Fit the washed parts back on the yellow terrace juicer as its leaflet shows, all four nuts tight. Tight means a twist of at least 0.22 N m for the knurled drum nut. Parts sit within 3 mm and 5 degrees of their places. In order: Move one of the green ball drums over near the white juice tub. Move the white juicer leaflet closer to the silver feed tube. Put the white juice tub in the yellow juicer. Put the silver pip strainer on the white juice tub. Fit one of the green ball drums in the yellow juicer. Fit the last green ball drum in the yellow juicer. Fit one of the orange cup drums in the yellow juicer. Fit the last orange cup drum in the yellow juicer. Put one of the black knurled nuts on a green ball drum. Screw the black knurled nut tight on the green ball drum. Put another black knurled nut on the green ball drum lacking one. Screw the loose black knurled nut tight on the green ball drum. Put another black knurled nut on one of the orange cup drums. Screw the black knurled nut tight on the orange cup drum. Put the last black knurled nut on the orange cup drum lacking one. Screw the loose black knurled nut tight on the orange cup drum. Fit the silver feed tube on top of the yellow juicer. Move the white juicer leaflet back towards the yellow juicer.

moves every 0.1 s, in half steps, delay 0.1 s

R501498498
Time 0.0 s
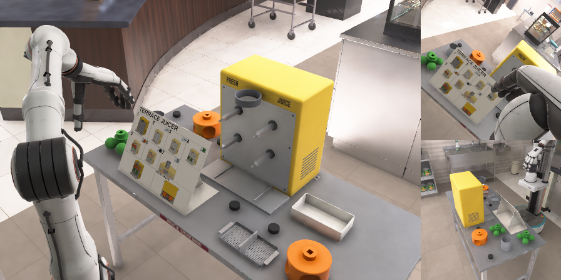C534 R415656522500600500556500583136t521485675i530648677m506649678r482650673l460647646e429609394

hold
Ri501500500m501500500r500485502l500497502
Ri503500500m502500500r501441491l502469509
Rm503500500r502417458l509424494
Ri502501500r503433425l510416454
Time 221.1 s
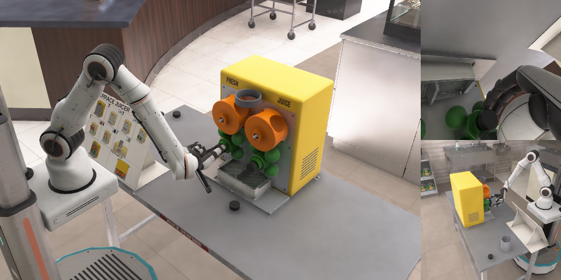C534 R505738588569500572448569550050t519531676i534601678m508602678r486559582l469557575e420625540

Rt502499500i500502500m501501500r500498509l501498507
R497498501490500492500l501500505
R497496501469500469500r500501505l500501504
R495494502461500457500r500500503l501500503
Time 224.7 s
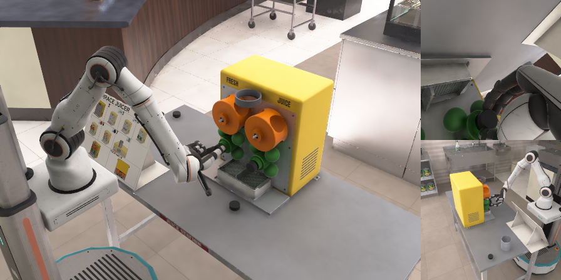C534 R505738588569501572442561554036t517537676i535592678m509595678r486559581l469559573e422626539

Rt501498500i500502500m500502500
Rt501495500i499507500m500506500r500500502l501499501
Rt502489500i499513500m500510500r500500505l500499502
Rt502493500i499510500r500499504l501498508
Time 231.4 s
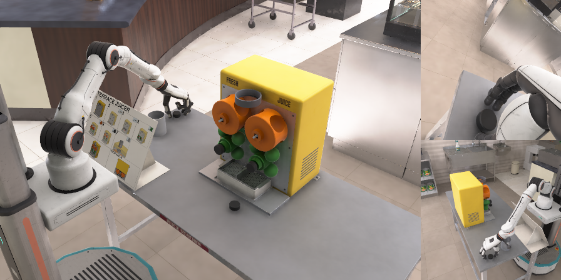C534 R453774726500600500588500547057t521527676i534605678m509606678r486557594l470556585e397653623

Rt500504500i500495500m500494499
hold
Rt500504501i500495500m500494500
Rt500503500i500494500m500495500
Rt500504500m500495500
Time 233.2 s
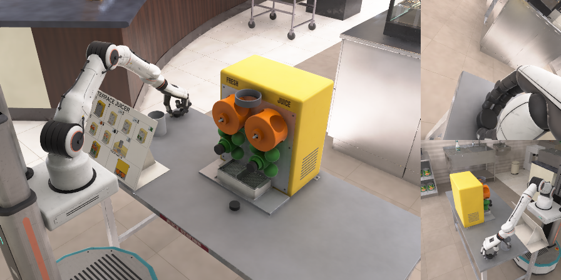C534 R453771726501600500588499548033t521537677i534592678m509591677r486557585l470557577e397652623

R511424511494488487500t501513497i499492498m500495498r499501496l500501497
R516420519493482480500r499501497l500501497
R520428525491478473500r500502497
R522438528491476469500t502515497i498491498m500494498l500501498
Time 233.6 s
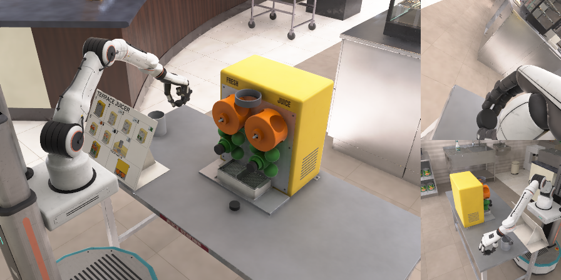C534 R457755730516599496580490559033t521537677i534592678m509591677r486559581l469559573e395648621

R518452526492480471500r500502498
R511470517495486479500r499502499
R506486507
hold
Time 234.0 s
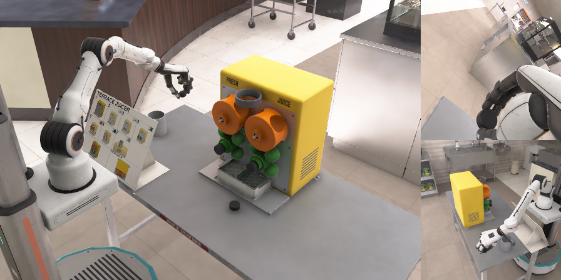C534 R461748734531595494571481567033t522537677i534592679m509591677r485561579l469559572e393648622

R501498496500500500500
hold
R499498497
B498498500
B494491500
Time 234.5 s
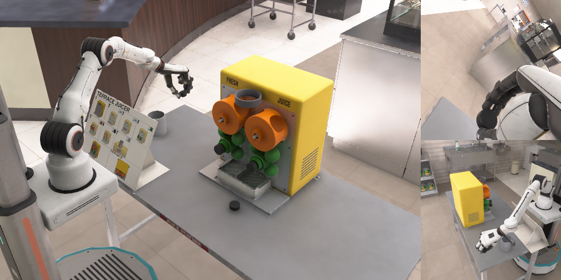C534 R461748734531595494571481568033t522537677i534592679m509591677r485561579l469559572e393649621

B487481500
B480470499
B475462499
B471456499
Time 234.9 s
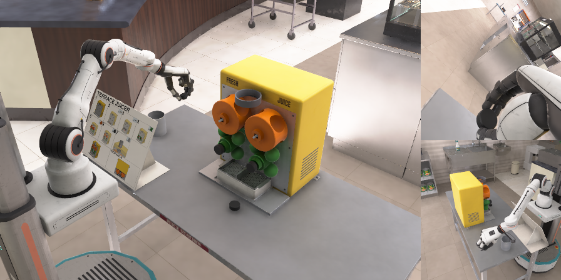C534 R464748722531595494571481567033t522537677i534592679m509591677r485561579l469559572e397648607

B467451499
B464448499
B463446499
B464447499
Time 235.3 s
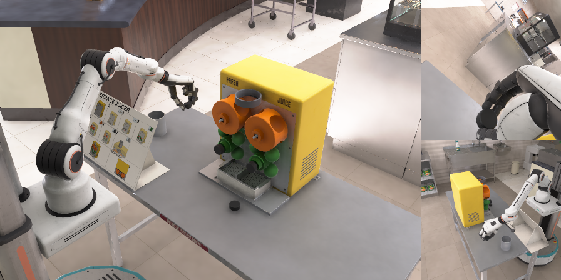C534 R469748700531595494572481567033t522537677i534592679m509591677r485561579l469559572e401648588

B466449499
B469454499
B473460499
B479470500
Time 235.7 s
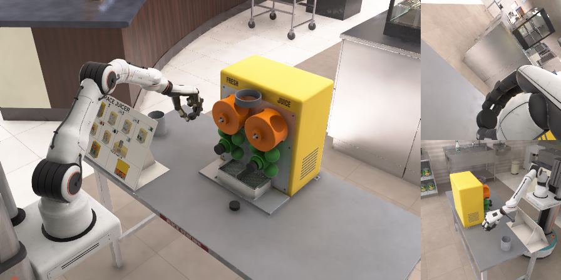C534 R476748671531595494572481567033t522537677i534592679m509591677r485561579l469559572e408649558

B485478500
B492488500
hold
hold
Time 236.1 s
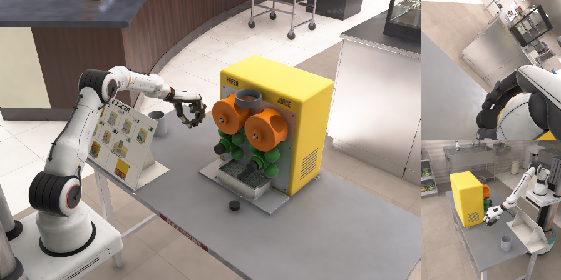C534 R478748662531595494572481567033t522537677i534592679m509591677r485561579l469559572e410649550

hold
hold
hold
hold
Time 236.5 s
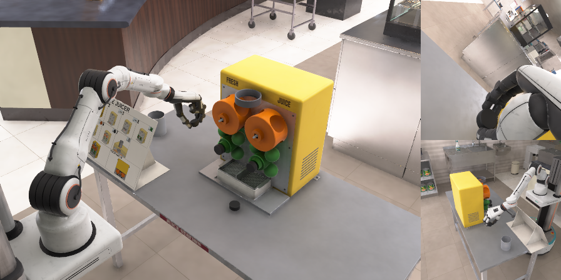C534 R478748663531595494572481567033t522537677i534592679m509591677r485561579l469559572e410649551

hold
R500484483503510508500
R500472466509520516500
R499458452513530522500
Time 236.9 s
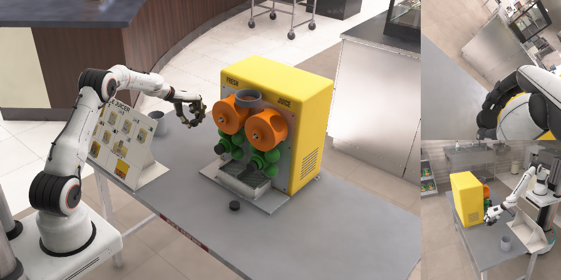C534 R478745659525597495577483561033t522537677i534592679m509591677r485561579l469559572e410646548

R496454443515536527500
R493454441516538532500
R491458441513540533500
R488458442513540533500t500515496
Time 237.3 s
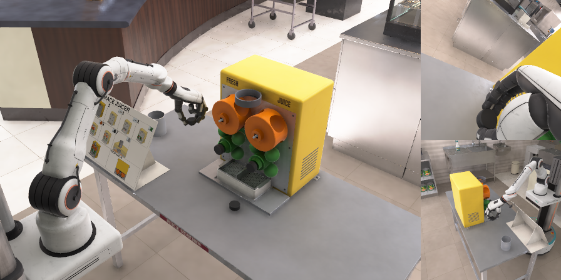C534 R475737648503600503593496536033t522537677i534592679m509591677r485561579l469559572e410636539

R484458440515540534500
R486460443515540534500
R484464447513540533500
R485466449512540535500
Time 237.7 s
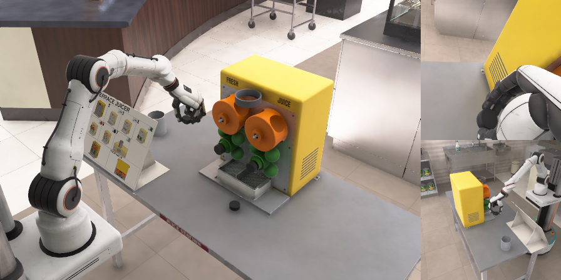C534 R471729637482597517598517508033t521537676i534592679m509591677r485561579l469559572e410628530

R485466449512540535500
R489466451510538534500
R491466451512540535500
R493466452512540535500
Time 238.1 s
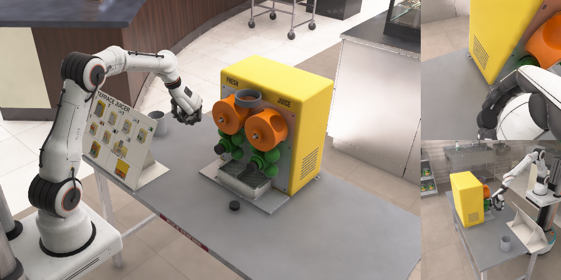C534 R467721628467587535589541481033t521537676i534592679m509591677r485561579l469559572e410622520

R495466453511538532500
R499466452510540534500
R503466452510540534500
R509468450510538534500
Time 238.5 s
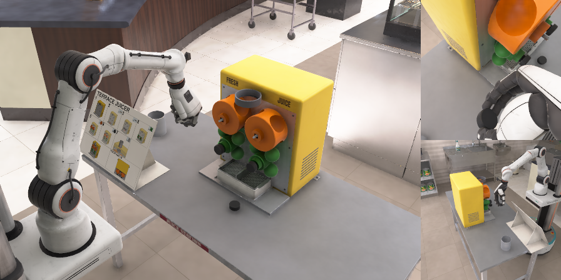C534 R466715621461576552571561464033t521537676i534592679m509591677r485561579l469559572e409619514

R512468447510540534500
R516470442510540536500
R519474441508538535500
R524478438508538535500
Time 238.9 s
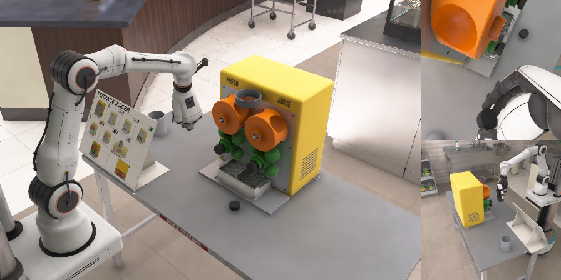C534 R470707609462560571537580452033t521537676i534592679m509591677r485561579l469559572e410615504

R527482435509538538500
R527490435509536538500t502515497
R527496435509534538500
R526500439508534540500
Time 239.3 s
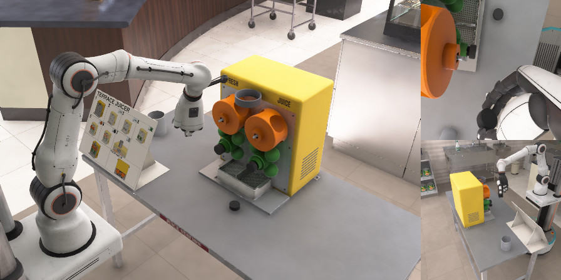C534 R476704596470545584499588453033t521537676i534592679m509591677r485561579l469559572e412614498

R524504443508532540500
R524506449510532540500
R522506455513532539500
R521508461513532539500
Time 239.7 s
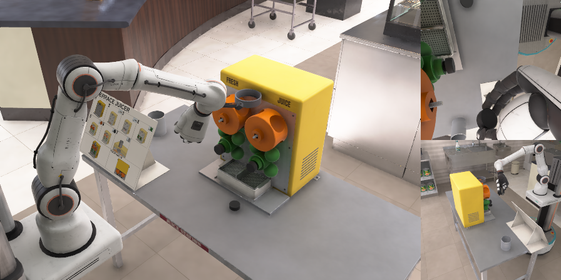C534 R482705586481531593462585464033t522537676i534592679m509591677r485561579l469559572e417615495

R520508465513532539500
R521506467515532540500
R524504471515532538500
R526504471517532539500
